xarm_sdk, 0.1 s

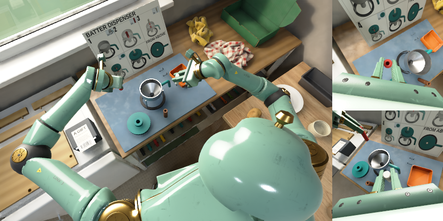R 523 -56 206, 43 60 -68, 81 -58 0, 17. L 590 201 196, 45 -24 -86, -47 -88 0, 21. Base. Camera 106 109 877, 38 -10 -92, -30 -95 -2
right.set_servo_cartesian([523.5, -55.9, 205.6, 179.8, -47.2, 54.5])
right.set_gripper_position(130)
left.set_servo_cartesian([589.6, 200.7, 196.3, -179.8, -30.9, -27.9])
left.set_gripper_position(161)
base.move(0.0, 0.0, 0.0)

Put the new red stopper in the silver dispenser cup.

right.set_servo_cartesian([523.3, -56.1, 205.9, 179.8, -47.3, 54.6])
right.set_gripper_position(0)
left.set_servo_cartesian([574.9, 143.9, 207.8, -179.9, -30.9, -33.9])
left.set_gripper_position(2)
base.move(0.1, 0.0, 0.0)
